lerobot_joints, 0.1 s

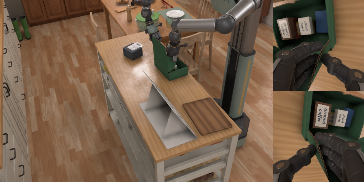R joints 90 37 -104 87 -66 20 33, 544 -147 186, -16 33 -93, -28 89 36, 0, tips 0 -12 144, 23 3 145, 0 6 146, -23 9 146. L joints 87 35 -101 93 -63 13 50, 527 89 185, -11 -35 -93, 15 92 -37, 1, tips 0 14 144, 23 -2 145, 0 -5 145, -23 -7 147. Torso joints 926. Base. Camera 1268 1581 1259, -23 -74 -63, -93 35 -7
{"right_j1.pos": 89.5, "right_j2.pos": 37.1, "right_j3.pos": -103.8, "right_j4.pos": 86.9, "right_j5.pos": -66.5, "right_j6.pos": 19.5, "right_j7.pos": 33.5, "right_grip.pos": 0, "right_thumb_x.pos": 0.0, "right_thumb_y.pos": -11.5, "right_thumb_z.pos": 144.1, "right_index_x.pos": 23.0, "right_index_y.pos": 3.1, "right_index_z.pos": 145.1, "right_middle_x.pos": 0.0, "right_middle_y.pos": 5.7, "right_middle_z.pos": 145.7, "right_ring_x.pos": -23.0, "right_ring_y.pos": 8.6, "right_ring_z.pos": 146.5, "left_j1.pos": 87.3, "left_j2.pos": 34.9, "left_j3.pos": -100.8, "left_j4.pos": 93.5, "left_j5.pos": -63.1, "left_j6.pos": 13.1, "left_j7.pos": 50.2, "left_grip.pos": 1, "left_thumb_x.pos": 0.0, "left_thumb_y.pos": 13.6, "left_thumb_z.pos": 144.0, "left_index_x.pos": 23.0, "left_index_y.pos": -2.5, "left_index_z.pos": 145.0, "left_middle_x.pos": 0.0, "left_middle_y.pos": -4.9, "left_middle_z.pos": 145.1, "left_ring_x.pos": -23.0, "left_ring_y.pos": -7.3, "left_ring_z.pos": 146.8, "t1.pos": 925.6, "forward.pos": 0.0, "left.pos": 0.0, "turn_left.pos": 0.0}

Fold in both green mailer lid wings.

{"right_j1.pos": 85.7, "right_j2.pos": 44.2, "right_j3.pos": -100.0, "right_j4.pos": 95.0, "right_j5.pos": -59.1, "right_j6.pos": 14.5, "right_j7.pos": 47.3, "right_grip.pos": 0, "right_thumb_x.pos": 0.0, "right_thumb_y.pos": -2.0, "right_thumb_z.pos": 140.0, "right_index_x.pos": 23.0, "right_index_y.pos": 1.3, "right_index_z.pos": 144.1, "right_middle_x.pos": 0.0, "right_middle_y.pos": 1.1, "right_middle_z.pos": 143.7, "right_ring_x.pos": -23.0, "right_ring_y.pos": 3.7, "right_ring_z.pos": 144.5, "left_j1.pos": 82.6, "left_j2.pos": 41.1, "left_j3.pos": -96.7, "left_j4.pos": 102.0, "left_j5.pos": -56.6, "left_j6.pos": 4.5, "left_j7.pos": 63.4, "left_grip.pos": 0, "left_thumb_x.pos": 0.0, "left_thumb_y.pos": 5.5, "left_thumb_z.pos": 140.8, "left_index_x.pos": 23.0, "left_index_y.pos": -1.2, "left_index_z.pos": 144.5, "left_middle_x.pos": 0.0, "left_middle_y.pos": -3.3, "left_middle_z.pos": 144.3, "left_ring_x.pos": -23.0, "left_ring_y.pos": -1.0, "left_ring_z.pos": 144.3, "t1.pos": 924.4, "forward.pos": -0.1, "left.pos": 0.1, "turn_left.pos": 0.0}
